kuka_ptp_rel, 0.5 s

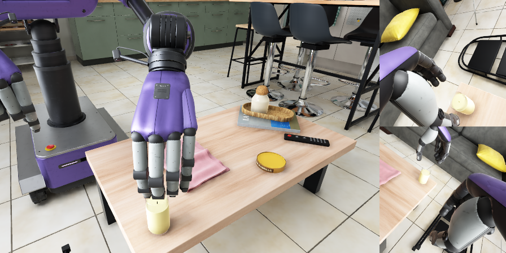R joints 84 47 -86 131 37 -73 82, 663 -140 266, -3 17 -99, 99 17 0, 30, tips 26 43 218, 27 121 220, 11 76 129, -17 70 116, -38 68 104. L joints 66 9 -37 67 38 -72 -5, 997 95 200, -4 2 -100, -82 58 4, 102, tips 26 -18 218, 37 -146 219, 7 -146 219, -22 -147 213, -48 -151 191. Torso joints 190. Camera 1441 -99 584, -73 49 -48, 55 83 0

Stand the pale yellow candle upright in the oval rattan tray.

L: PTP_REL {A1 -0.78, A2 -0.76, A3 -0.35, A4 -2.63, A5 -0.29, A6 2.58, A7 -1.42}
L: GRIP(102.6)
